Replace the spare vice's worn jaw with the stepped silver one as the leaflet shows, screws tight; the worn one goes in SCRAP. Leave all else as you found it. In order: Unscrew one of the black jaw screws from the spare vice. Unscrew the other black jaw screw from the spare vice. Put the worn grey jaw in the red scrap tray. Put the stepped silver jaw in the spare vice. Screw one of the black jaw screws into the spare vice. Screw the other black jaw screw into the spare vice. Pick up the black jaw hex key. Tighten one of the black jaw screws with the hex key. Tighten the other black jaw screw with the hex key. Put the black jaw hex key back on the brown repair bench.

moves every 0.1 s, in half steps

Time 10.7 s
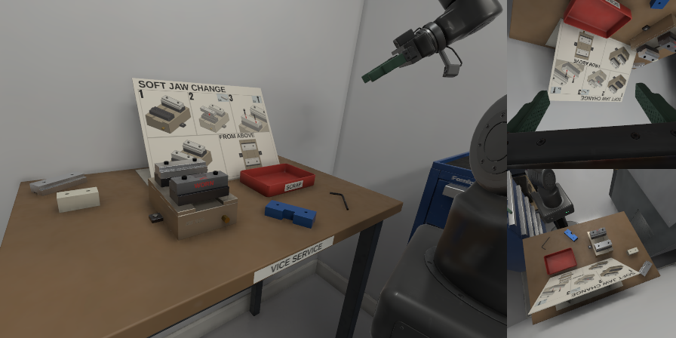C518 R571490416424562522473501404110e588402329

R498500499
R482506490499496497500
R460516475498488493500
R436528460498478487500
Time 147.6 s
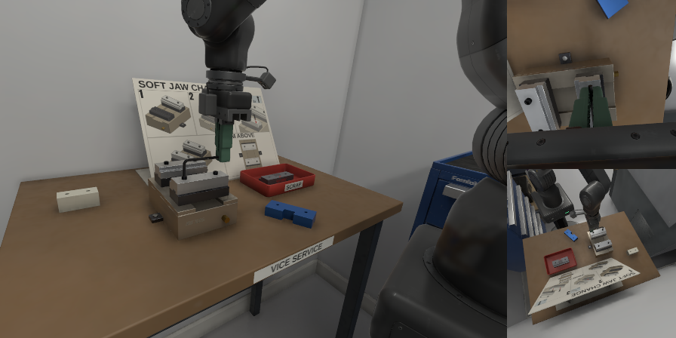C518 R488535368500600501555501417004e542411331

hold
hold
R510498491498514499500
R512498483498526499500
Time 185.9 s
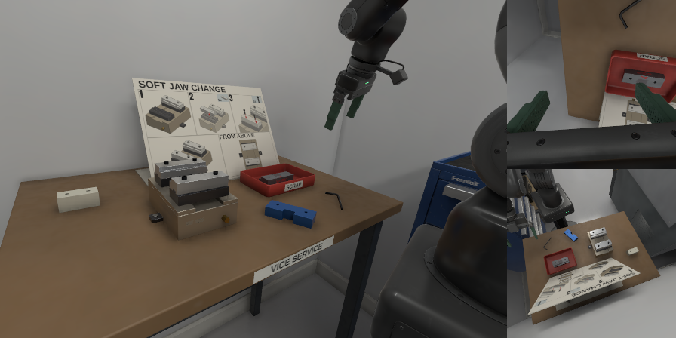C518 R561518421492593536432522430110e577402332

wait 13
R501500498
done
